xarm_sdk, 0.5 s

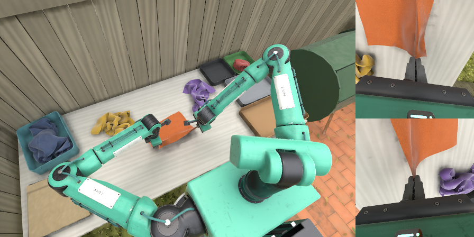R 474 -116 127, 28 -9 -96, 96 2 28, 2. L 476 157 130, 0 0 -100, -100 0 0, 2. Base. Camera 47 252 1067, 47 -25 -85, -44 -90 2
right.set_servo_cartesian([474.1, -116.1, 127.1, 163.8, 5.0, 89.5])
right.set_gripper_position(14)
left.set_servo_cartesian([475.6, 156.8, 129.8, 180.0, 0.0, -89.9])
left.set_gripper_position(13)
base.move(0.0, 0.0, 0.0)

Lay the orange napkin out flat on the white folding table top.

right.set_servo_cartesian([427.5, -114.8, 90.5, 157.6, 5.0, 89.7])
right.set_gripper_position(5)
left.set_servo_cartesian([431.7, 156.9, 94.2, 179.8, 0.1, -89.8])
left.set_gripper_position(32)
base.move(0.0, 0.1, 0.0)
